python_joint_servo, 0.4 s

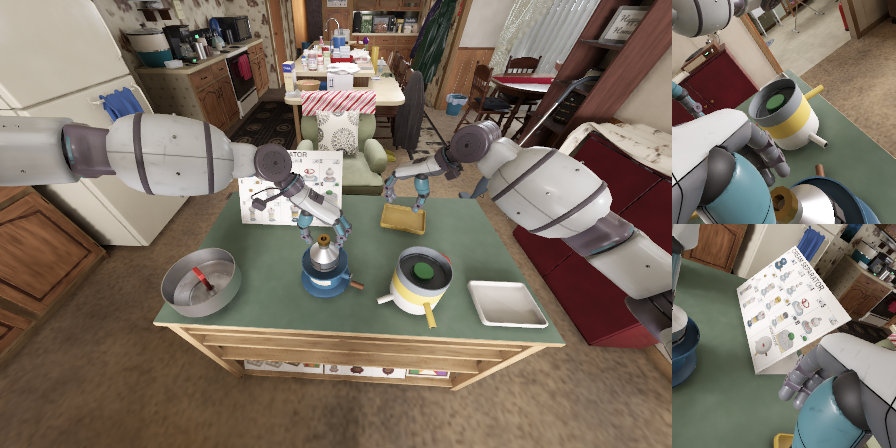R joints 74 50 -46 102 76 -70 -10, 738 -209 1010, 0 0 -100, 64 77 0, 62, tips 21 17 153, 29 99 154, 6 99 154. L joints 120 43 -113 108 118 -43 -48, 609 36 977, 0 0 -100, 11 99 0, 60, tips 21 -18 153, 30 -98 154, 6 -98 155. Torso joints 489. Base. Head 0 45. Camera 191 0 1456, 71 0 -71, 0 -100 0
right.servo_j([1.295, 0.868, -0.801, 1.780, 1.322, -1.230, -0.180])
right.gripper.move(0.062)
right.move_thumb(0.021, 0.017, 0.153)
right.move_index(0.029, 0.099, 0.154)
right.move_middle(0.006, 0.099, 0.154)
left.servo_j([2.095, 0.747, -1.965, 1.891, 2.064, -0.747, -0.835])
left.gripper.move(0.060)
left.move_thumb(0.021, -0.018, 0.153)
left.move_index(0.030, -0.098, 0.154)
left.move_middle(0.006, -0.098, 0.155)
torso.move(0.489)
base.move(0.000, 0.000, 0.000)
head.move(0.002, 0.784)

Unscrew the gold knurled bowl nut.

right.servo_j([1.289, 0.867, -0.803, 1.776, 1.322, -1.225, -0.184])
left.servo_j([1.986, 0.615, -1.833, 1.678, 2.242, -1.216, -1.506])
left.move_thumb(0.021, -0.019, 0.153)
torso.move(0.491)
